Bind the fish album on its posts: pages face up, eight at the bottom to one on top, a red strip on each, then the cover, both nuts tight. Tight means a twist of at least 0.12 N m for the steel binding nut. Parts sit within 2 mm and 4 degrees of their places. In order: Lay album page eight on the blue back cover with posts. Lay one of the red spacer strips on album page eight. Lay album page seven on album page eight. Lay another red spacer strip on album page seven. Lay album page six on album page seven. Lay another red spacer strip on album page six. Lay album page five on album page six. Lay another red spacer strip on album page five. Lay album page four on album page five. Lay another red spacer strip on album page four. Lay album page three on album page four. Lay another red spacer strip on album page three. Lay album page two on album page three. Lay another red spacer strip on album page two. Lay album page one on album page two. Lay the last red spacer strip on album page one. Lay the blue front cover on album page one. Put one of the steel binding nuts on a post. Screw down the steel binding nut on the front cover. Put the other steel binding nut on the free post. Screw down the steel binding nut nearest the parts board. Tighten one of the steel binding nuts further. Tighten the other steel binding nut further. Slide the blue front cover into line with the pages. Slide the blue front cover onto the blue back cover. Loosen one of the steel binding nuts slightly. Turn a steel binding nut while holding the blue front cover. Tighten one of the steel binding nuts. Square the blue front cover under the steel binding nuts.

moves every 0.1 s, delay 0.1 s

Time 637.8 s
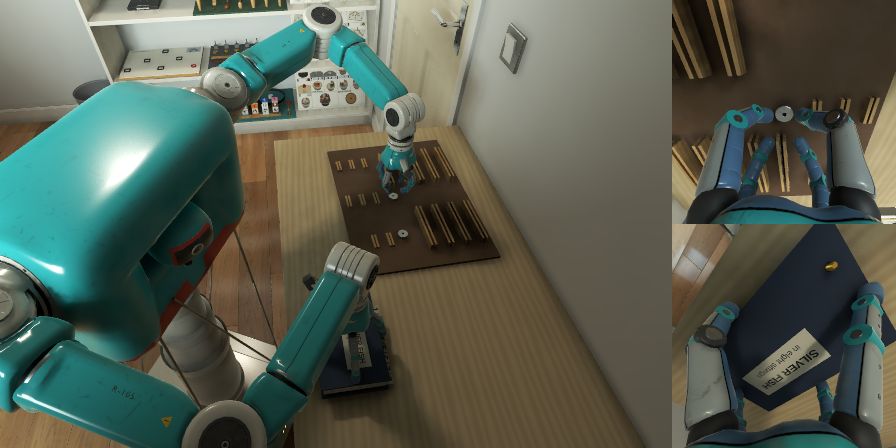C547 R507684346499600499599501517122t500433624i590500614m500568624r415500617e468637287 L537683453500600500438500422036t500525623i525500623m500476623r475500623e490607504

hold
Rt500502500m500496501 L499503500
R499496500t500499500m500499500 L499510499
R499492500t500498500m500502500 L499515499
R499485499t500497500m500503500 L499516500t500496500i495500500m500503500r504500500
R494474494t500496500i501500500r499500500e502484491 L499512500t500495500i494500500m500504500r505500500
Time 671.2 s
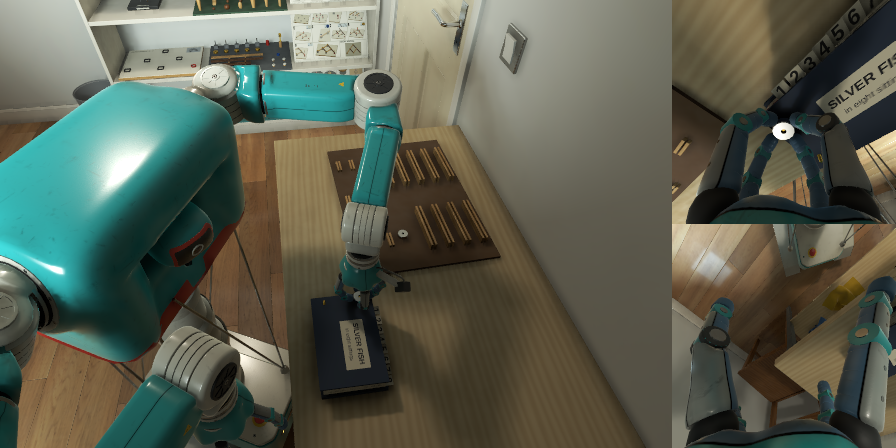C547 R464661297499600499599501517126t500428623i595500610m500572623r405500610e426616238 L512682368500600500517500401024t500518623i519500623m500481624r481500623e520613439

Li504500500m500496499r496500500
hold
Lr499500500
L499498500500496500500
L499498500500476500500e500498501
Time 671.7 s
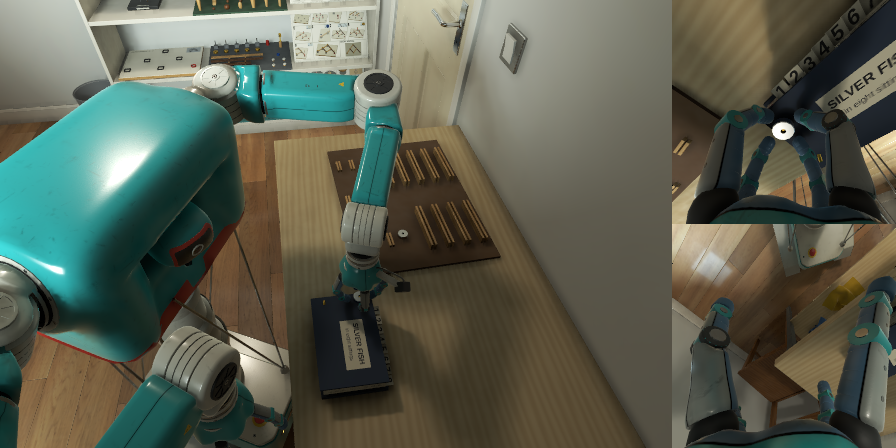C547 R464661297499600499599501517126t500428623i595500610m500572623r405500610e426616238 L512682368500600500517500401035t500524623i524500623m500476623r476500623e520613439

L500498501500453500500
L500498501500443500500
L499499501500441500500
L499498500500441500500e500501500
L499498500500441500500
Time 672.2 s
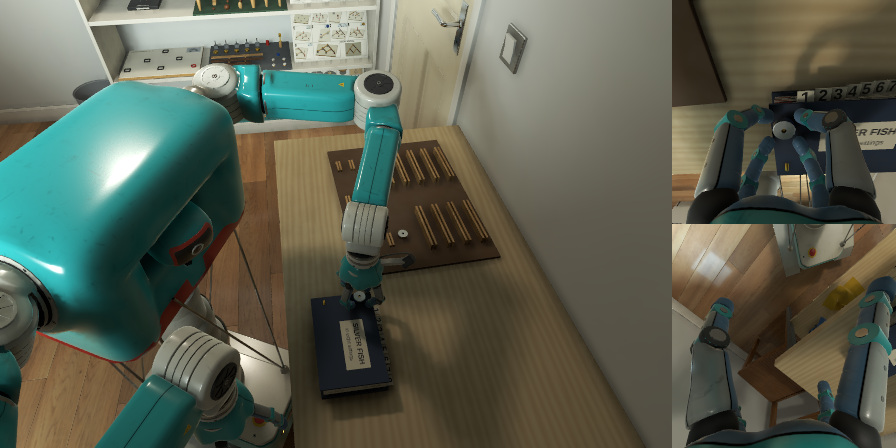C547 R464661297499600499599501517126t500428623i595500610m500572623r405500610e426616238 L512682368500600500583500445035t500524623i524500623m500476623r476500623e520614439

L500498500500441500500
L499498501500441500500
L499498501500442500500e500499500
L499498500501441500500
L499498500501441500500
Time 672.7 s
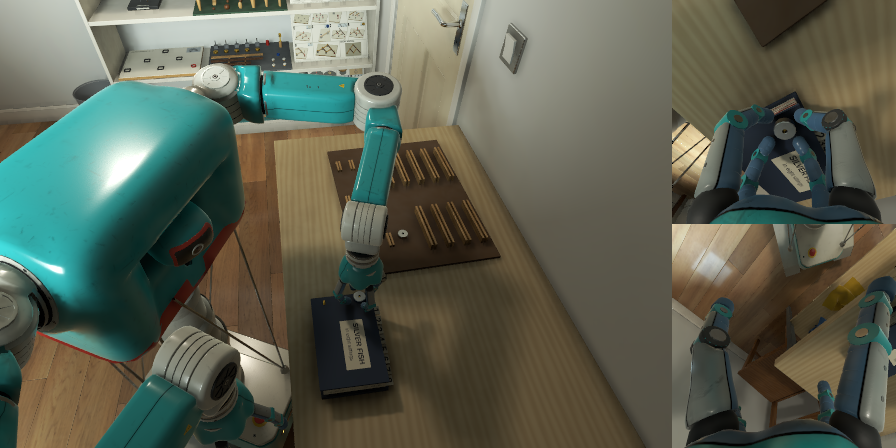C547 R464661298499600499599501517126t500428623i595500610m500572623r405500610e426616238 L512682368500600499586500551035t500524623i524500623m500476623r476500623e520615440

L499498500500441500500
L500498501500441500500
L500498500500442500500
L499498500500442500500e500501500
L499498500500441500500
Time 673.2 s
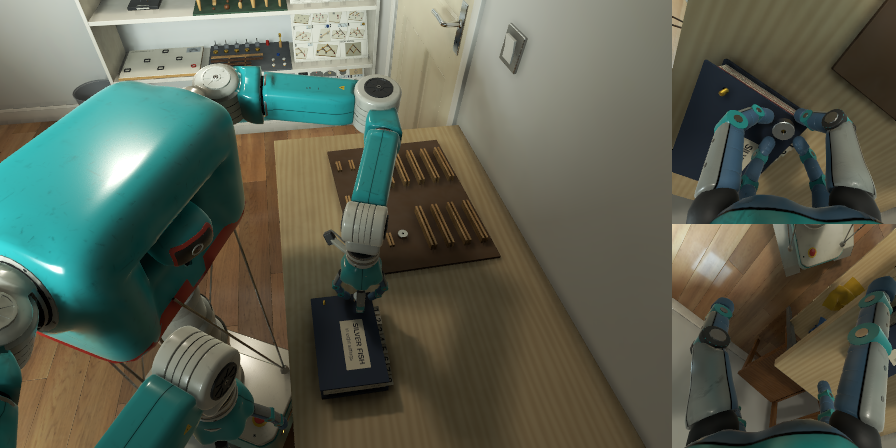C547 R464661298499600499599501517126t500428623i595500610m500572623r405500610e426616238 L512682368500600500492500600035t500524623i524500623m500476623r476500623e520617440

L499498500500441500500
L499499501500441500500
L499499501500441500500e500502501
L499498500500441500500
L500498500500442500500
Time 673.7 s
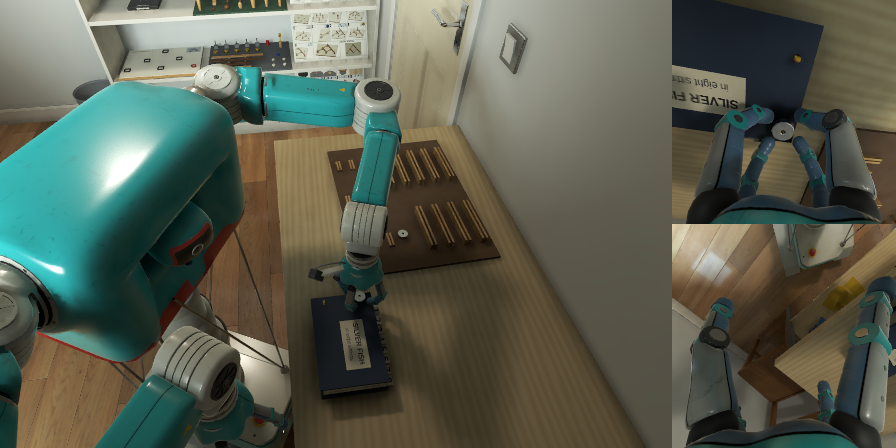C547 R464661298499600499599501517126t500428623i595500610m500572623r405500610e426616238 L512682368500600500406500535035t500524623i524500623m500476623r476500623e520618440

L500498500500442500500t500495500i496500500m500504500r504500500
L499498500500441500500t500494500i495500500
L499498500500445500500t500494500i495500500m500504500r504500500e500502500
L499498500500466500500t500494500i495500500m500505500r505500500
Lt500494500i495500500
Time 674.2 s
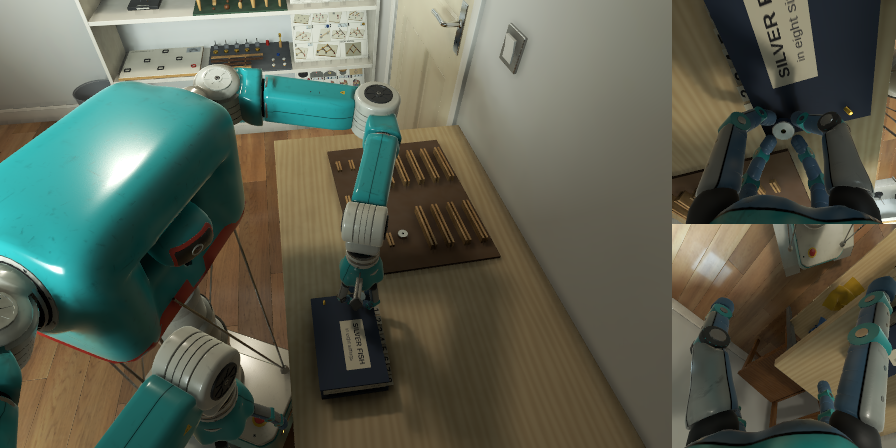C547 R464661298499600499599501517126t500428623i595500610m500572623r405500610e426616238 L512682368500600500426500433027t500519624i520500623m500479623r480500623e520620440

Lt500499499i495500500m500505500r505500500
L499499501500504500500t500500499i499500500m500501500r505500500
L499499501500525500500t500492497i492500496m500508497r507500497
L499499501500547500500t500486494i484500491m500515492r514500492
L500499500500557500500t500482491i477500487m500521488r520500488
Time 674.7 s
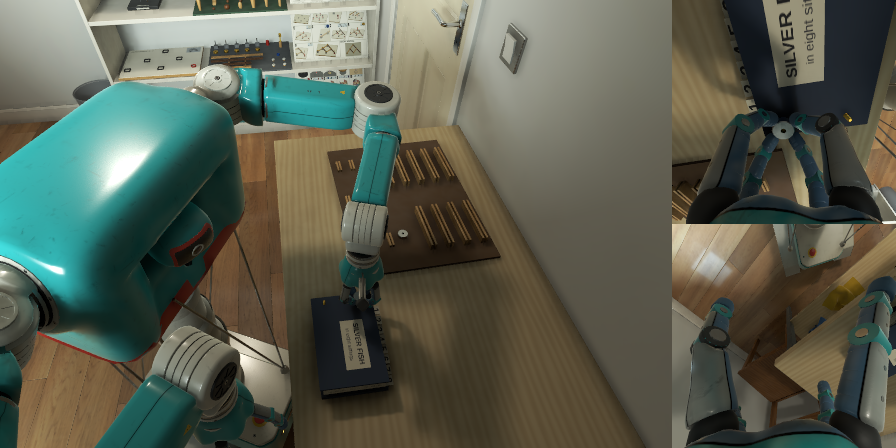C547 R464661297499600499599501517126t500428623i595500610m500572623r405500610e426616238 L512682368500600500422500437022t500517624i518500624m500482623r483500624e520620440

L500498500500559500500e501493501
L500498500499559500500
L500498500499559499500t500486493i482500490m500517491r516500491
L499498500499558499500t500485492i480500489m500519490r518500490
L499498500500559500500t500484491i479500488m500520489r519500489e500494498
